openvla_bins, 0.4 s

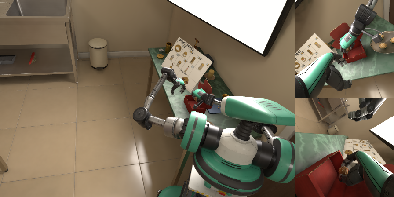R 363 2 1633, 13 35 93, -51 -78 36, 26, tips 15 25 125, 24 64 125, 6 67 125, -10 42 57, -22 41 52. L 205 -42 1517, -9 72 68, -89 25 -39, 54, tips 15 -13 124, 24 -81 125, 6 -82 125, -10 -40 66, -22 -39 59. Base. Camera 1920, 10 -72 -68

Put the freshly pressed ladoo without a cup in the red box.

126 152 150 128 128 128 30 128 125 129 128 128 128 128 130 129 128 128 128 128 128 128 128 128 128 128 128 128 143 128 128 128 128 128 128 128 128 128 128 128 128 128 128 128 128 128 128
